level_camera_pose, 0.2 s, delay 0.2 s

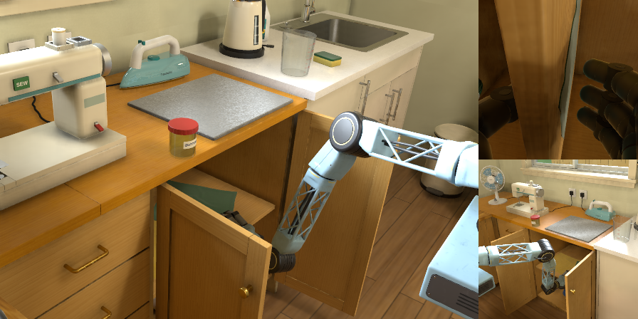R 21 1064 1476, -68 16 72, -12 -99 11, 53, tips 0 -41 176, 30 35 178, 0 35 178, -30 35 178. Camera 1499, 4 47 88, 100 -8 0
R505766619432516572488401511053t500500500i500500500m500500500r500500500

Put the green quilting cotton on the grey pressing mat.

R501770622432517572488401512048t500504499
